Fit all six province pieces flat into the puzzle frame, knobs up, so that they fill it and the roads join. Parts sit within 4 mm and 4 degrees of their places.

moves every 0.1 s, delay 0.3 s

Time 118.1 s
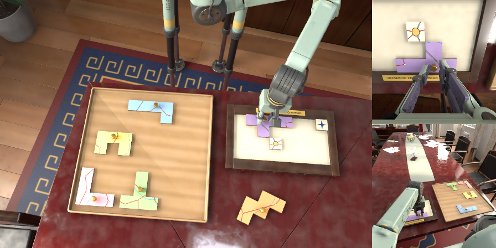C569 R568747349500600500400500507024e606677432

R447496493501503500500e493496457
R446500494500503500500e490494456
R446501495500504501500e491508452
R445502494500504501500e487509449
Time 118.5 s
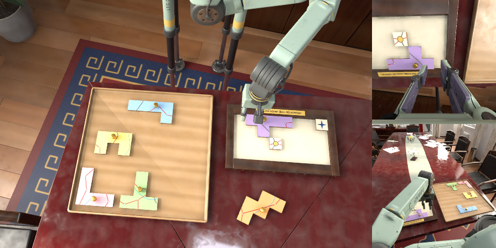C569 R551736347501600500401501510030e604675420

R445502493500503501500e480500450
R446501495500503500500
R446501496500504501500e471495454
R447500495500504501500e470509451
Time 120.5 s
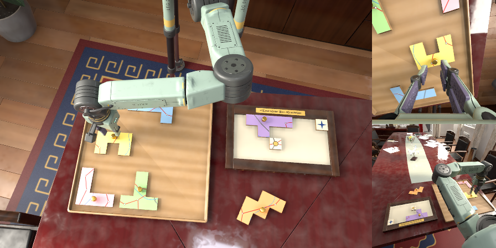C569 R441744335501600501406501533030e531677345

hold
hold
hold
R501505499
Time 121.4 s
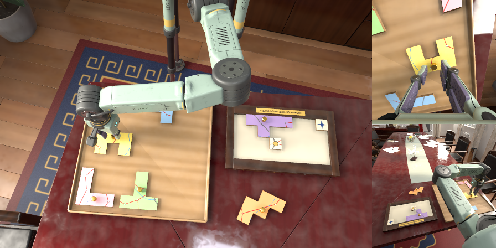C569 R441749334500600500405500533030e531680344

hold
hold
R500500500
R500500500500500500478
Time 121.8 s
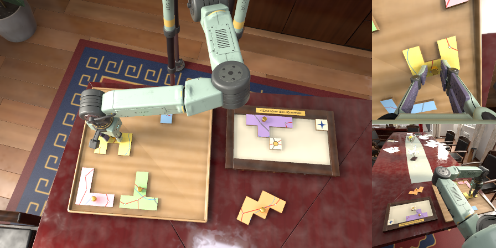C569 R442754334500600501405500533030e531682343

hold
hold
hold
hold
hold
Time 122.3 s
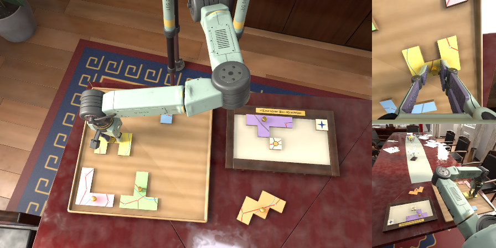C569 R442755334500600501405500533024e531682343

hold
hold
R500497500
R500493500
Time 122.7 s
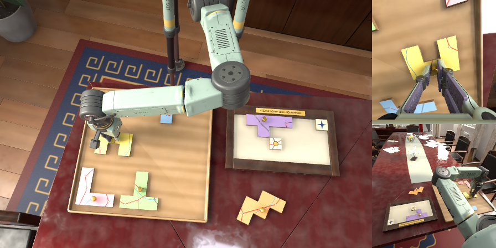C569 R442755334500600501405500533014e531682343

R500485500
R501476500
R502474500
R504479500
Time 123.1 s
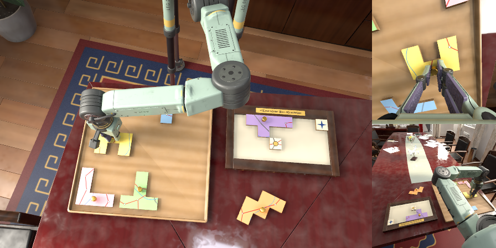C569 R442753334500600501405500533013e531681344

R505488499
hold
hold
hold
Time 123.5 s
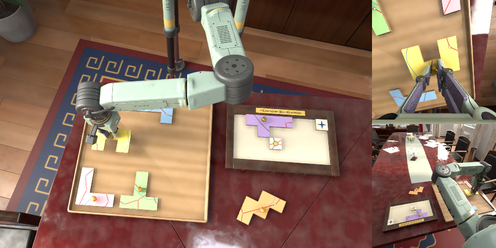C569 R443744334500600500405500533013e532677345

hold
R505493501
R514487501500501500500
R529485500500503500500e528496507
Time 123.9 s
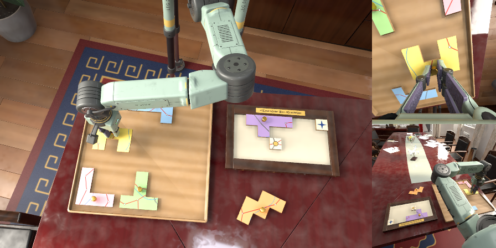C569 R443743334500600501405500533013e533676345

R542488499500506500500e540498511
R550493500500510500500e547503514
R554497501500514499500e550504518
R555499501501516499500e549505521
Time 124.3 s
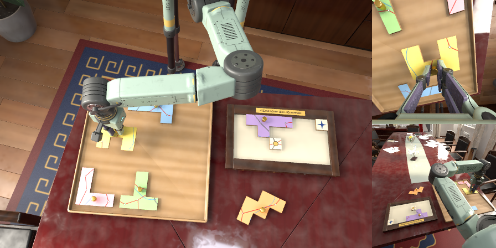C569 R450738334500600500406500535013e539674347

R556500501501517499500e549509524
R554500502500518499500
R554499502500518499500
R553499502501517499500
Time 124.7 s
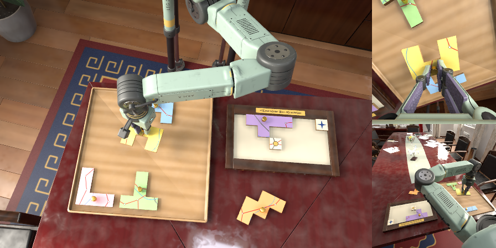C569 R472736335500600500414500551013e561676355

R555500501501518500500
R555500500500518500500
R556500499500517499500
R555500499500517499500
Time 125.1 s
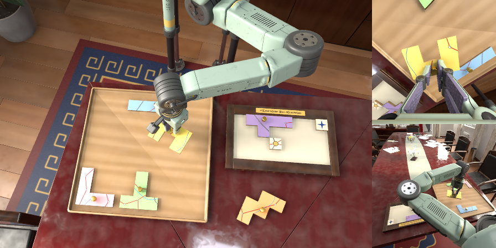C569 R495736335500600500430501572013e580681367

R553501500500517499500
R555501500500518499500e523506540
R555500500500518499500e519499541
R554500500500517499500e516501539
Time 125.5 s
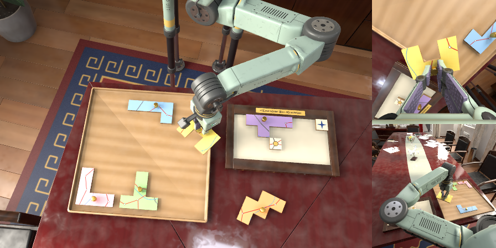C569 R519736335500600499451500587013e595687384

R554500501500517500500e513506536
R553500501501517500500e510495536
R554500500500518499500e507493533
R554500501500518499500
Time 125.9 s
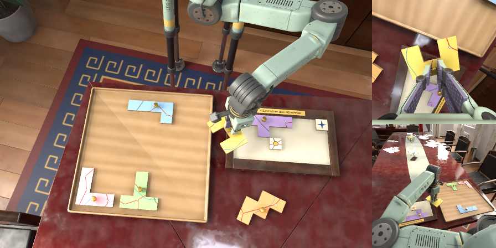C569 R542736336500600499476501597013e604689401

R557501502500518499500
R556500502500517500500e503499524
R555500502500516499500e501491523
R554501501500514499500e501496517
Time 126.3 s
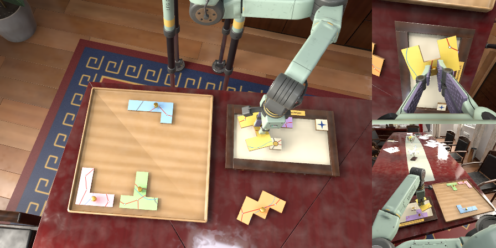C569 R565737336500600500501500600013e607690415

R552505501499511499500e502505513
R548512500500506500500e502509508
R540517499500503499500
R528521499
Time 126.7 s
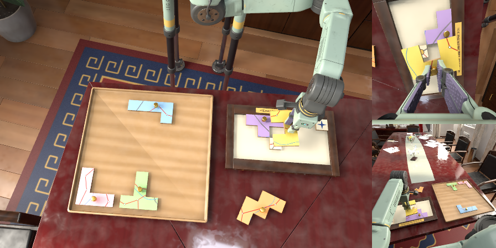C569 R589737337500600500524500597013e608689424

R515522499
R506518499
R501512499
hold
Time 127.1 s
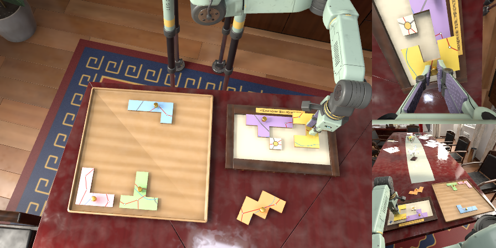C569 R606743337500600500531500595013e609693427

R500501500
hold
hold
hold
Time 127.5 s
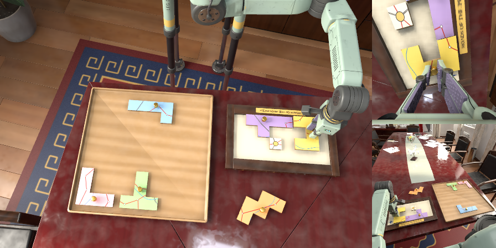C569 R608749337500600500531500595013e609696427

R499501499
R500502498
R500503498
R500504500
R500503500
R500502500
